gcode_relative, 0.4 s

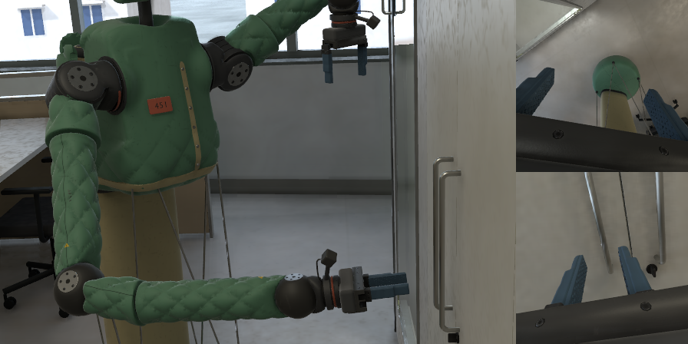R 985 -49 959, 70 71 10, 71 -70 0, 40. L 529 284 1279, 0 0 -100, 0 -100 0, 110. Camera 1912 -1133 1630, -75 60 -29, 64 77 -7

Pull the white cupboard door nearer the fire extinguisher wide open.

T1 G91 G1 X35.1 Y34.7 Z4.9 A-0.1 B0.0 C0.2 S28.5
T2 G91 G1 X0.9 Y0.3 Z-0.5
